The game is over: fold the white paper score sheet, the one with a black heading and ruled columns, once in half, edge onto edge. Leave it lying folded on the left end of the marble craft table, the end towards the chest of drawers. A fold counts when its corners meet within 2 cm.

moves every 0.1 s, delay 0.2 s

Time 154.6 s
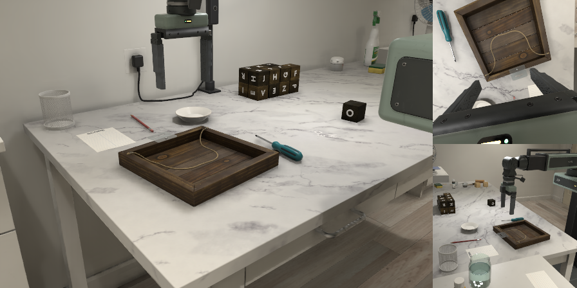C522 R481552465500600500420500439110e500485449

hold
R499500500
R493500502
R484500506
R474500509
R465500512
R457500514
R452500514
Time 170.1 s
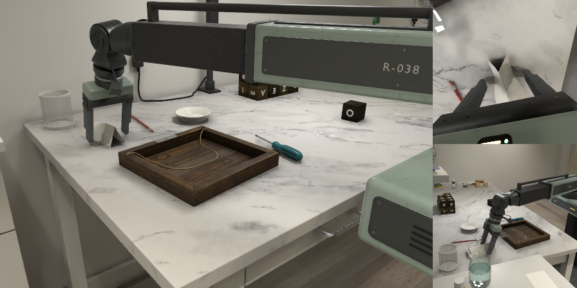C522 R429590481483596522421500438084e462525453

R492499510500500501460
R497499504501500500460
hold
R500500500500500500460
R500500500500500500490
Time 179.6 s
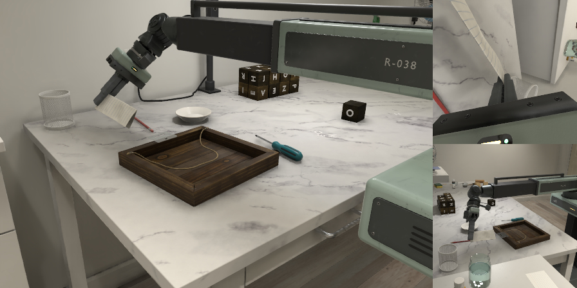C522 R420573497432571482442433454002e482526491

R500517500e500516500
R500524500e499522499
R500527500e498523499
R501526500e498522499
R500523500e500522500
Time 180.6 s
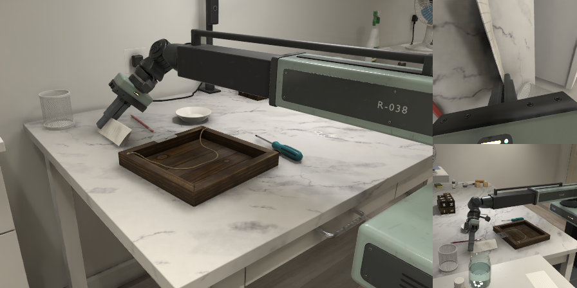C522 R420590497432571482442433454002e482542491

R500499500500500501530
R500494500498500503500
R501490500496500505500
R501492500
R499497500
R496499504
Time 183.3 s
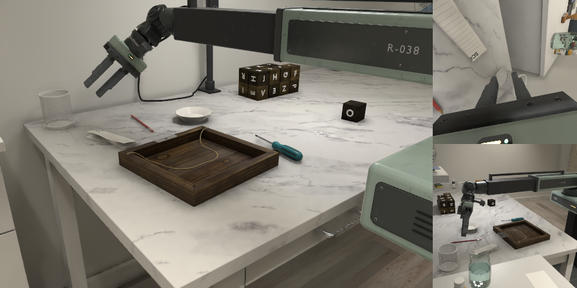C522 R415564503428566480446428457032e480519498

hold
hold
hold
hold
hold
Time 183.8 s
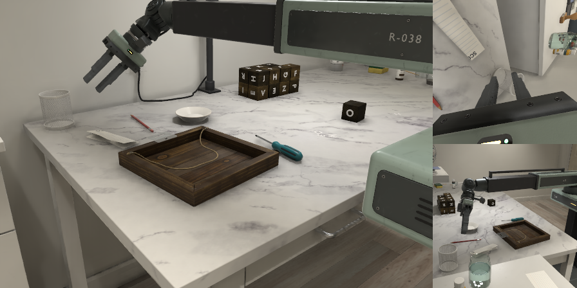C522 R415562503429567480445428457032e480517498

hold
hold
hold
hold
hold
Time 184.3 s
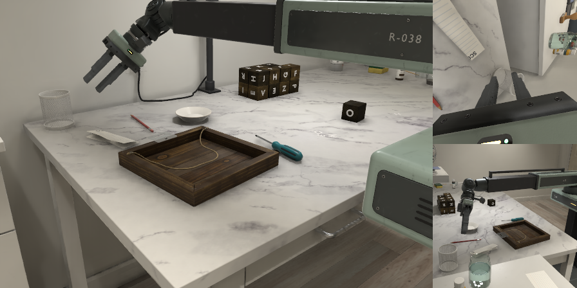C522 R415562503429567480445428457032e480517498

done
